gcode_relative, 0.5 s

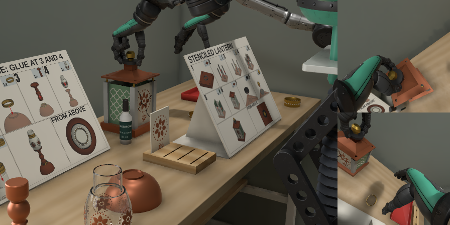R 518 -306 219, 0 0 -100, 100 0 0, 96, tips 15 -12 123, 21 106 124, 4 106 125, -13 107 122, -28 104 102. L 628 -90 217, 0 0 -100, -100 9 0, 44, tips 16 -16 124, 24 -75 126, 7 -74 125, -10 -42 56, -22 -42 51. Camera -162 1192 525, 43 -85 -30, -89 -46 2

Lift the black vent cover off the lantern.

T2 G91 G1 X-0.7 Y1.1 Z19.1 A0.0 B0.0 C0.0 S29.2
